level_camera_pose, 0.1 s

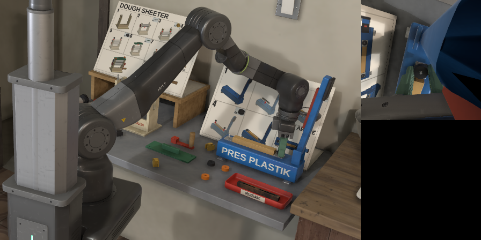R 409 784 1590, 0 100 0, -17 0 -99, 25. Base. Camera 866, 4 40 91, 100 -10 0
R602696648500600500483500401025 B500500500

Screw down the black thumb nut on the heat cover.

R602696648500600500442500418013
